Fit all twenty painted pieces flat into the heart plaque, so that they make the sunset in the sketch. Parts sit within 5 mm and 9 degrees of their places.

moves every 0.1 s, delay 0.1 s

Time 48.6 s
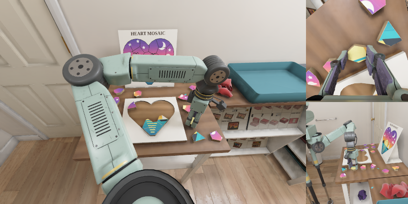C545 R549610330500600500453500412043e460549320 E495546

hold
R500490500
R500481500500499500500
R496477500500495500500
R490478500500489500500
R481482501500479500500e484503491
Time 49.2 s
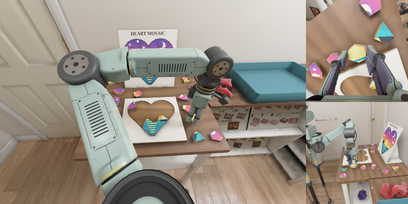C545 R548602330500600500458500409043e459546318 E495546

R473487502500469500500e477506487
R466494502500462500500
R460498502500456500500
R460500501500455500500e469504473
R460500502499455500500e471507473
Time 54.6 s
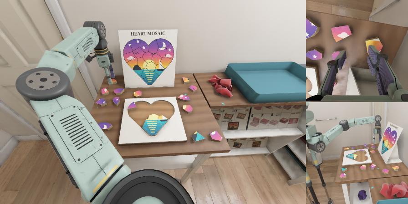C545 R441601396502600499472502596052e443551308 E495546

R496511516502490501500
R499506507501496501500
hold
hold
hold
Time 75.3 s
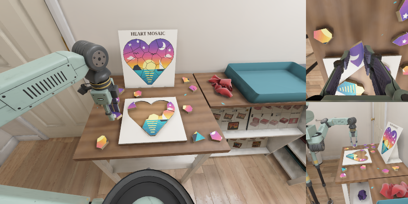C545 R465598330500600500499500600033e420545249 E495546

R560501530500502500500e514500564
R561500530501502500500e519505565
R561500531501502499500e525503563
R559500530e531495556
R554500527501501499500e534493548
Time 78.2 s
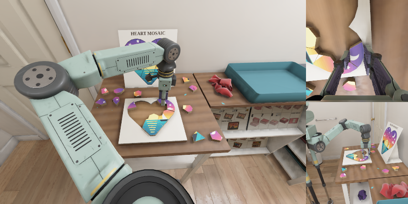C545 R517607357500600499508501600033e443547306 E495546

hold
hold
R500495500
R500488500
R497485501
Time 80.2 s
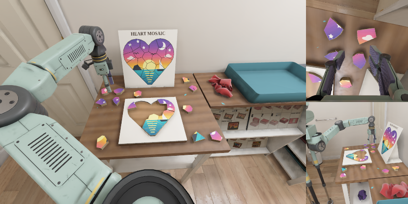C546 R442602378501600499475501597058e429552290 E495546

R487511506501498501500
hold
hold
R500499500
hold
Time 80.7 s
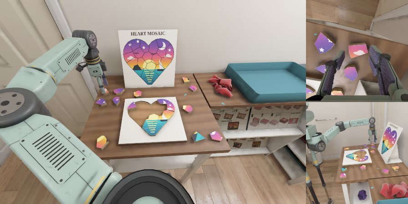C545 R434606381501600500472500596058e429555291 E495546

R500503501
R500508502
R500511502
R500511501
R500508500
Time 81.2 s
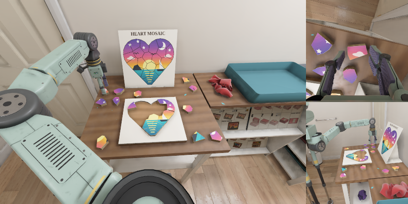C546 R434608381500600500472500596058e428556291 E495546

R500504500
hold
R500500500500500500486
R500500500
hold
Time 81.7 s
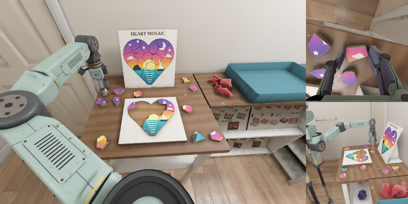C545 R434611381500600500472500596057e428557291 E495546

R500501500
hold
hold
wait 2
R500491500
R501481499e502495501
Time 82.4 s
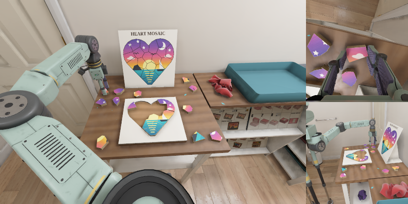C545 R434610381500600500472500596048e428557291 E495546

R505476496500504500500
R510478491500510500500
R519482483500520500500
R528487475499529500500
R536493468499537500500
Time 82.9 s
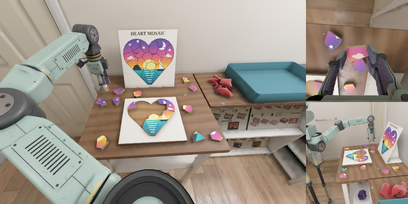C545 R440599376500600501493499600048e428553288 E495546

R540498464499541499500
R542500462499543499500
R542500462499543499500
R544500462499544499500
R541500464499542499500e494512494
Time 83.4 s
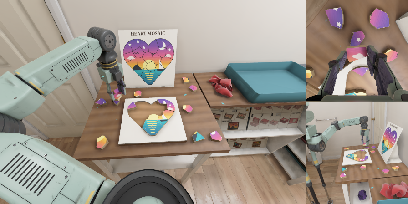C545 R463598356499600501566500576048e423552277 E495546

R538501466499539500500e496508496
R532502471499534500500e500493494
R523505479498524499500e501491495
R515509487499515499500
R507510495
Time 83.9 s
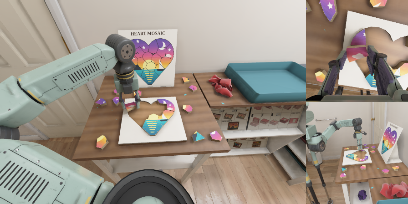C545 R479599341499600500597501525048e421552274 E495546

R502508499500502499500
R500505500
hold
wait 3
R500501501
R500504501
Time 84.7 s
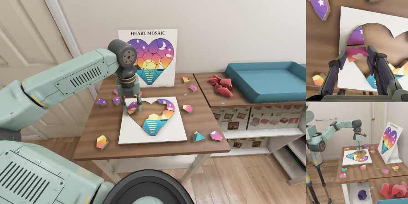C545 R481602340500600500598500521048e421554274 E495546

R500506500
R501508500
R500509500
R498507501
R497503501
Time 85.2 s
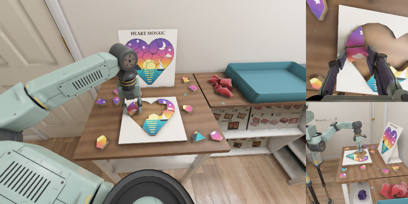C545 R481606341500600500598500521048e420556274 E495546

R498501501
R499501501
hold
hold
R500501500500500500515
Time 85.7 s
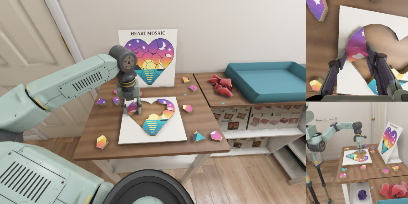C545 R480607341500600500598500521048e420556274 E495546

R500500500500500500506
hold
R500500500
R500496500
R500489500
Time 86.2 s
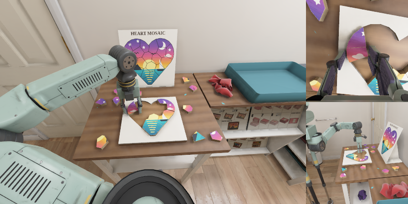C545 R480607341500600500598500521054e420556274 E495546

R503485498
R508486496500498500500
R518491491500495500503
R530496486500493500500
R541499481499491500500
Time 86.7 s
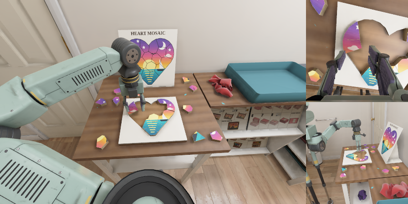C545 R486601338500600500596500526056e422552274 E495546

R548500477499489500500
R552500475500488500500e516486524
R553500475500488500500e518496533
R552501476500488499500e521505540
R554501474500488499500e527503543
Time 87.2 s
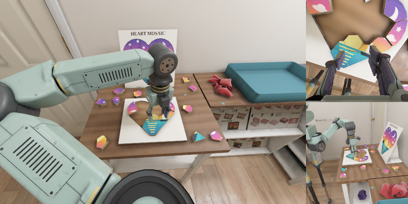C545 R513601326499600500589501546057e430545286 E495546

R552500475500488499500e532502543
R553500475500488499500e539502545
R550501476499488499500e542502542
R545504478499489499500e541497533
R535508483500492499500e534504527
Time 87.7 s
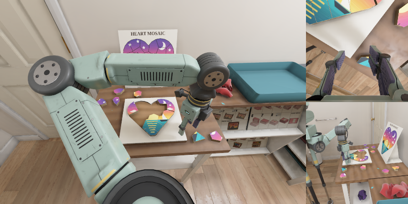C546 R541601312500600500576500565057e448545310 E495546

R523512489500495499500e524511521
R512512495e513510512
R505506498500499499500e505504504
hold
R500499500500500500500
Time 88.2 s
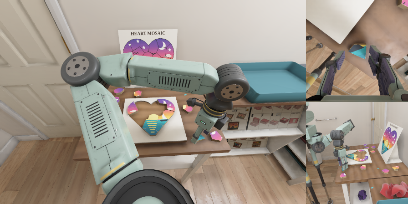C545 R550605308500600500572500570057e460547319 E495546

hold
R499503501
R499508501500501500500
R499510500
R500510500
R500507500
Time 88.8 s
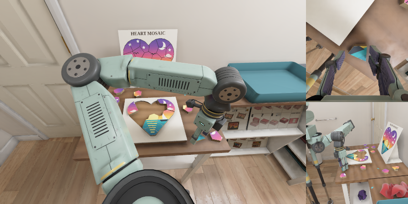C546 R549608308500600500572500569057e460548319 E495546

R500503500
hold
R500500500500500500486
hold
hold
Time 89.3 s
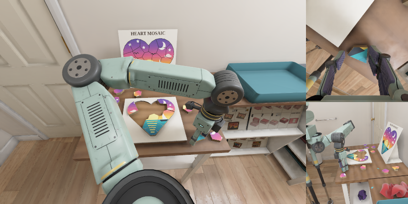C545 R549610309500600500572500569056e460549320 E495546

hold
hold
hold
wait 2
R500491500
R499481501
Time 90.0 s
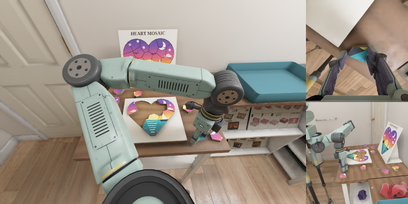C545 R549610308500600500572500569047e460549320 E495546

R494476502500503500500
R487477504499507500500
R475483508499513500500e477513490
R463488512500519500500e468524486
R453494515500524500500e458519473
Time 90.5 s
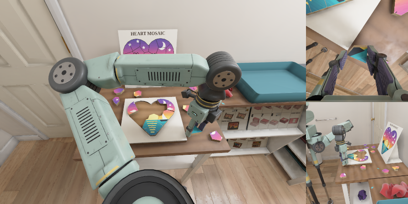C545 R541599311501600500582500558047e453549316 E495546

R447498516500528501500e454508460
R446500516500529501500e456497450
R446500517500528501500e462495448
R445500517500528501500e468498449
R445500517500529501500e473501452
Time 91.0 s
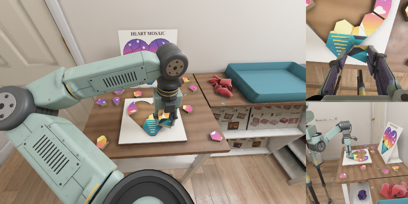C545 R512598320501600499600499510047e430554294 E495546

R451500516501526501500e481498458
R459501513501522501500e487496465
R470505509500516501500e492493473
R481509506500510501500e495498485
R492510503
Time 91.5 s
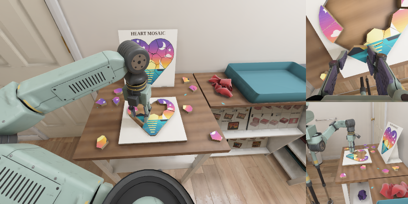C545 R490599326500600499596500470047e421553272 E495546

R498508501
R500504500
R501501500
hold
hold
R500501499500501499500
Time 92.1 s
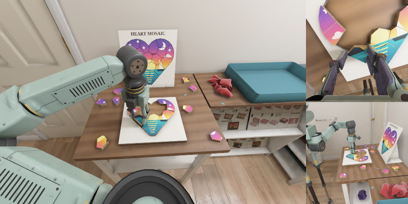C545 R489602327499600500595501468047e420555271 E495546

R501502499
R501504499
R501505500
R500506500
R500506500
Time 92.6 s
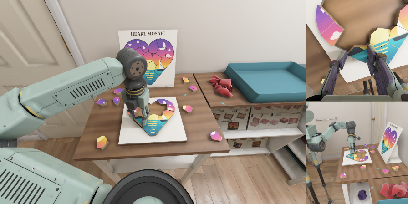C545 R489604326500600500595500467047e419556271 E495546

R500505499
R500502498
R500501498
R500501499
hold
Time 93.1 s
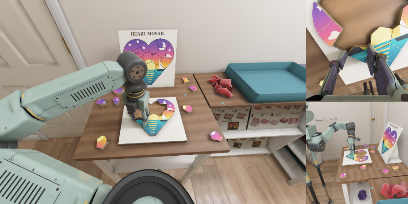C545 R489606326500600500595500467047e419557270 E495546

hold
R500501500500500501515
R500501500500500501505
hold
hold
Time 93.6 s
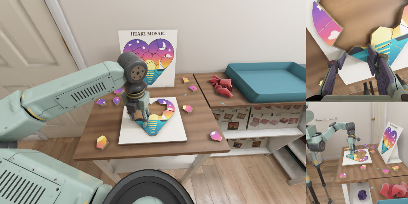C545 R489606326500600500595500468052e419557270 E495546

R501496500
R501489500
R497486502500503500500
R492490505500507500500
R483496510500514500496e498500493
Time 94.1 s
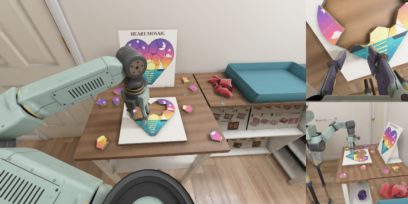C545 R488601327500600500593500463052e419556270 E495546

R472499517500524500500e498500490
R463499523500533500500e498499489
R456500528500538500500e497504492
R452500530500542500500e499500495
R451501530500543500500e500501500
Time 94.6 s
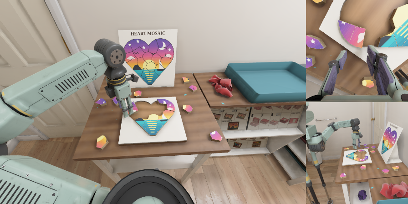C545 R470600338501600500561499421048e418556266 E495546

R451500530501543501500e501498502
R451500531501543501500e502498505
R454501529501541501500e501505509
R459504526501537501500e501508512
R469509520501528501500e502500508
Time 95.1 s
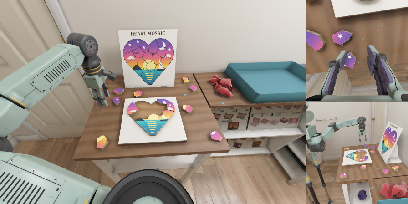C545 R444601353501600500487500401048e418557268 E495546

R479513514500519501500e502498505
R490510508501510501500e501500503
R496505503501504501500
R499501501
R501500500500500500500
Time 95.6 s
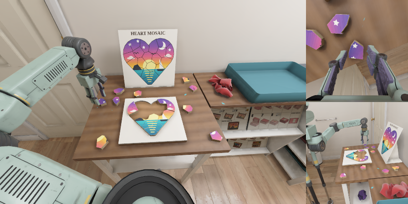C545 R436605358500600500462500407048e419558271 E495546

hold
R500503501
R499508502
R499511503
R500512502
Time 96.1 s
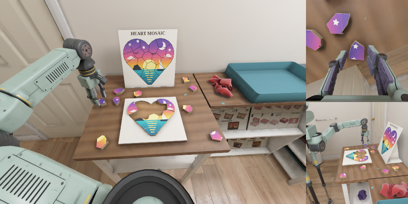C545 R436608359500600500462500407048e419558271 E495546

R500508500
hold
R500501500
R500500500500499500487
R500500500
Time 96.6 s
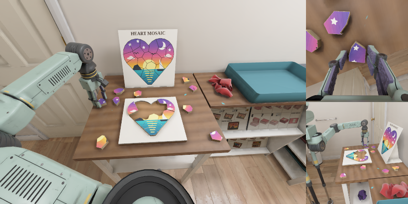C545 R436610359500600500463500407048e419560271 E495546

R500500500
hold
hold
hold
R500500500500500500496
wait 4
R500491500
R501481500
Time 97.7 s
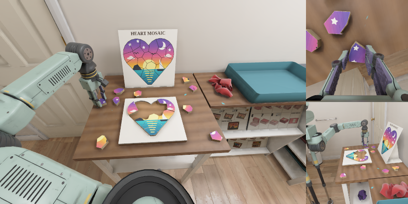C545 R436610359500600500463500407039e419560271 E495546

R506476499500497500500
R514478498500493500500
R527482498500486500500
R539487496500480500500
R549494495500475500500
